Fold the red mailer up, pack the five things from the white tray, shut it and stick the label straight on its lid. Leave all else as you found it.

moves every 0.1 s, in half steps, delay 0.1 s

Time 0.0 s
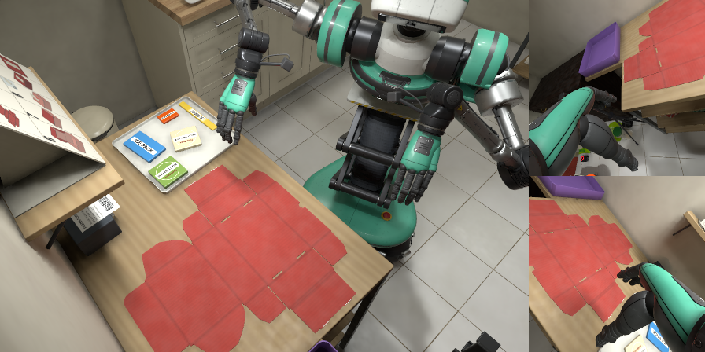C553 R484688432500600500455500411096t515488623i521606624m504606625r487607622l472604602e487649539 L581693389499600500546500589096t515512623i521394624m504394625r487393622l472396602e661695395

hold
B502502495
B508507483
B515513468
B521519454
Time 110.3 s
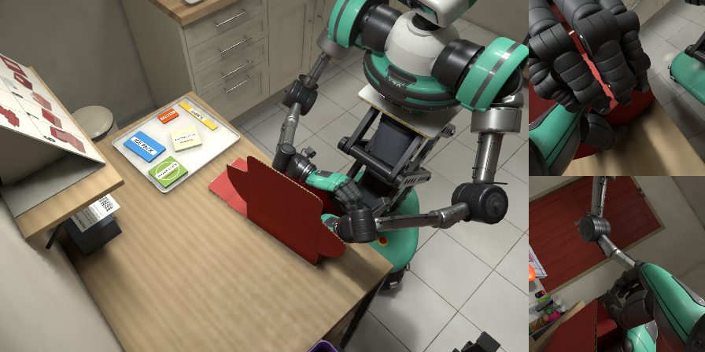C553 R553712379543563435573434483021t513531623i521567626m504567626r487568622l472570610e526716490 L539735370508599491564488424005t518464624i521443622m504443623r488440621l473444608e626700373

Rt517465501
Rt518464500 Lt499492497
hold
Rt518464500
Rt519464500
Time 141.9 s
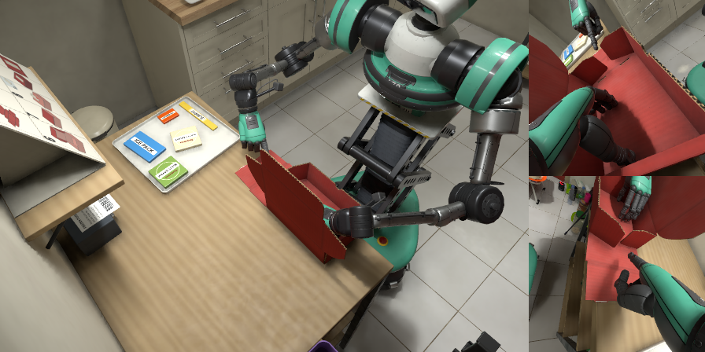C553 R492731450499600505530505405000t530583586i527646595m505540564r490538558l479538554e522711535 L533735378498600501566502425084t515503624i521404625m504404625r488404621l472403606e627704376

R509514520497462498500
R511512512497468498500
R511508505497476498500 Lm499503501
R508504503498486499500 Lt500497501
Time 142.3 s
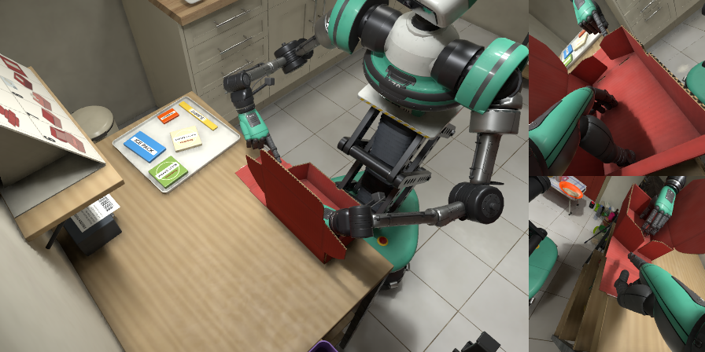C553 R495733453499600502552502414000t530583587i527646595m505540564r490538558l479538554e522710537 L533735378498600501566502425084t515503624i521404625m504403625r488404621l472403606e627704376

R503502499 Lm499503502
hold
Lm499504502
hold
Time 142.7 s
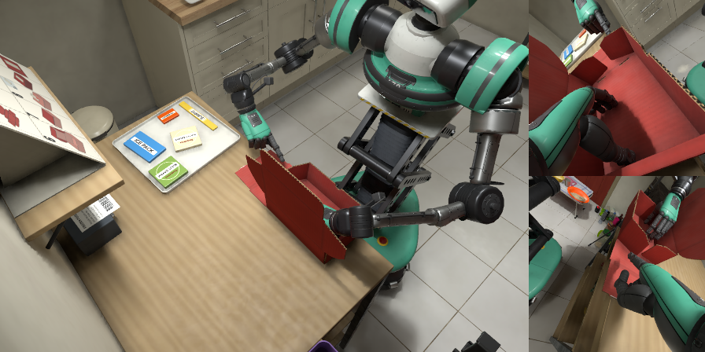C553 R495733453499600501554502416000t530583587i527646595m505540564r490538558l479538554e522710537 L533735378498600501566502425083t515503624i521404625m504403625r488404621l472403606e627704376

R508506472503500499500
R526512432
R532508411503500502500
R523498415505498503500 Lm500503501
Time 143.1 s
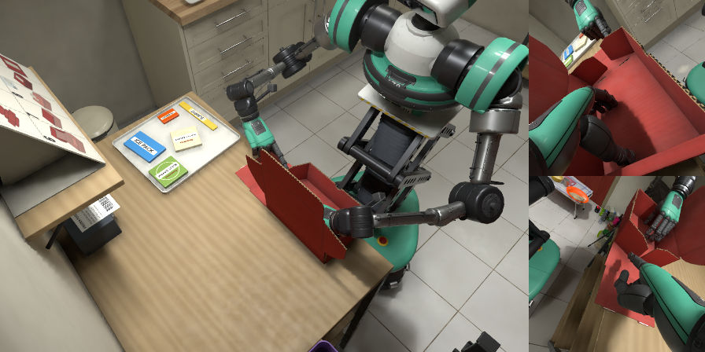C553 R499734444499600503554503416000t530583587i527646595m505540564r490538558l479538554e521711532 L533735379497600501566502425084t515503624i521404625m504404626r488404621l472403606e627704376

R523494429505496503500i500500499e489506434
R532494445505496503500i501503495e498508447 Lt501497500m500504500
R543496458504498505500i501503495 Lt500496501
R551498471504498505500i501504495
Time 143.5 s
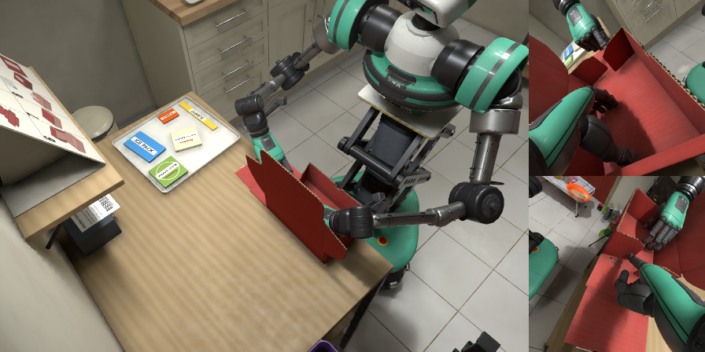C553 R505733430496600507556508417000t530583587i527645596m505540564r490538558l479538554e518713518 L533735378498600501566502425084t515503624i521404625m504404625r488404621l472403606e627704376

R555500485505498503500
R552500497503496502500i501503495
R522500499i501503495
R474500496498502499500i501501498
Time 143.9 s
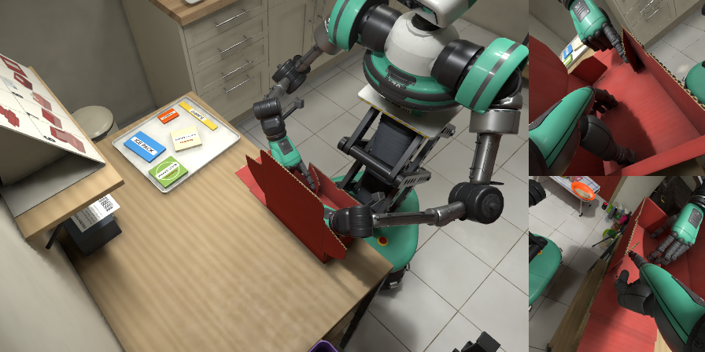C553 R516733428493599510557512419000t530583587i527648591m505540564r490538558l479538554e520714516 L533735378498600501566502425083t515503625i521404625m504404625r488404621l472403606e627704376

R445498501498502496500i500496505
R438494513i500491510
R439494537i500492509 Lt500496500
R441494564i500498503
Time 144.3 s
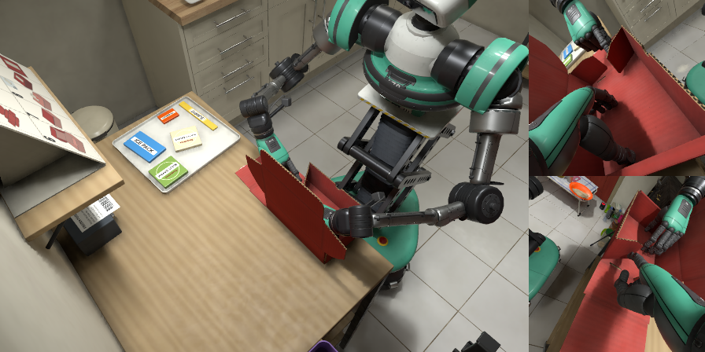C553 R504732432495600509557510418000t530583587i527641598m505540564r490538558l479538554e517712518 L533735378498600501566502425083t515503625i521404625m504404625r488404621l472403606e627704376

R467500579494508499500
R509506576488520497500i500502498e548510596 Lm499505501
R536512574484528495500e574516603
R544514573484532492500e593512603
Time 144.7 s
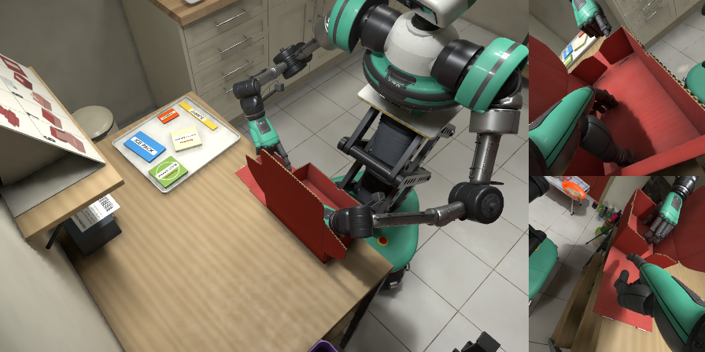C553 R503733449498600500546501411000t530583587i527643597m505540564r490538558l479538554e526712538 L533735378498600501566502425084t515503624i521404625m504404625r488404621l472403606e627704376

R535520569484532492500e608508591
R517528567483532494500 Lm500505502
R506532565483532494500
R501534562482530491500 Lt500495501
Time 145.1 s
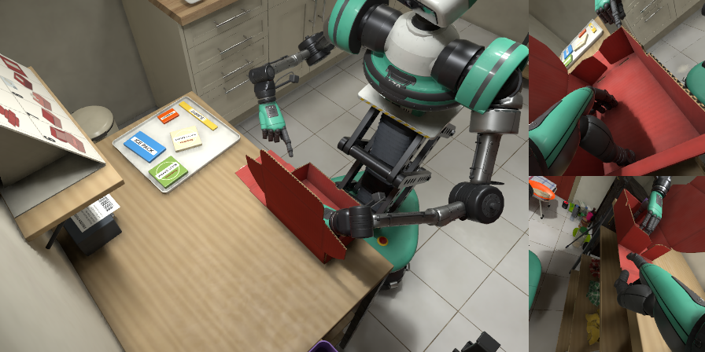C553 R509737464501599485522485404000t530583587i527643597m505540564r490538558l479538554e551714555 L533735378498600501566502425083t515503624i521404625m504404625r488404621l472403606e627704376

R498528548487524494500
R496518528493516496500
R498508511
R499504502500502500500 Lm500506501
